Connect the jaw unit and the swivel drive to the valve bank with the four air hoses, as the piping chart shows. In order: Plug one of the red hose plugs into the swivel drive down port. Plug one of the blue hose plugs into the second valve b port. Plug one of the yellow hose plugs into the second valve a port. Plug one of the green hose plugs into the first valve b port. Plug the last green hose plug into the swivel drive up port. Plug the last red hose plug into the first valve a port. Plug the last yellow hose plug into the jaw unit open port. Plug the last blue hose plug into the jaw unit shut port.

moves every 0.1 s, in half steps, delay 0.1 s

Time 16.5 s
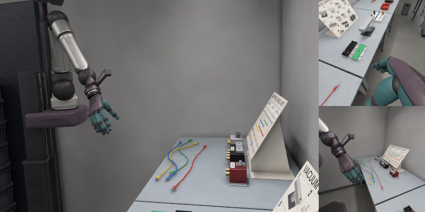C508 R447553546555583508480522404096t515488623i521606624m504606625r487607622l472604602e379440611

R465474490489540522500
R466472492490536519500
R469470497489532517500
R471472498490530515500
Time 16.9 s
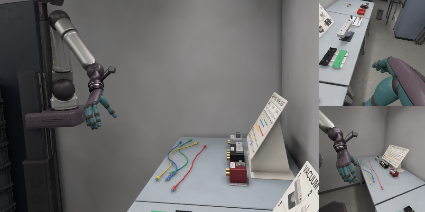C508 R441549544543590490455512412096t515488623i521606624m504606625r487607622l472604602e380439615

R475474500491526512500
R480478502491520509500
R483482502494514506500
R490488503496510505500
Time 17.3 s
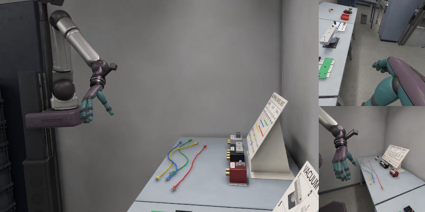C508 R436544543533592479440503420096t515488623i521606624m504606625r487607622l472604602e381438617

R494494501
hold
hold
hold
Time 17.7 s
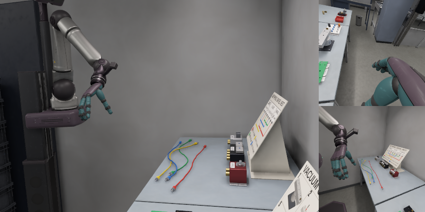C508 R434543543530592475437500423096t515488623i521606624m504606625r487607622l472604602e381438618

B505502498
B513506494
B523511490
B532515486
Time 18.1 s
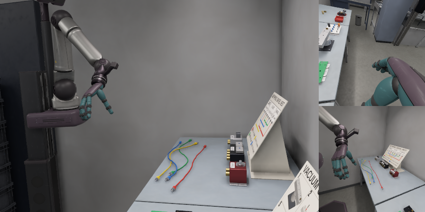C508 R436543544530592475436500423096t515488623i521606624m504606625r487607622l472604602e383438619

B540519483
B547522480
B553524478
B558526475
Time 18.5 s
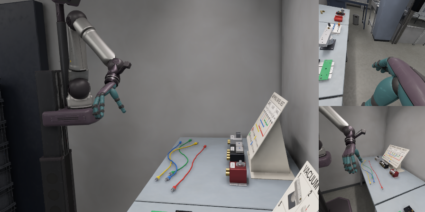C508 R449543548529592474432500427096t515488623i521606624m504606625r487607622l472604602e399438625

B560527474
B561527473
B561527474
B560527474
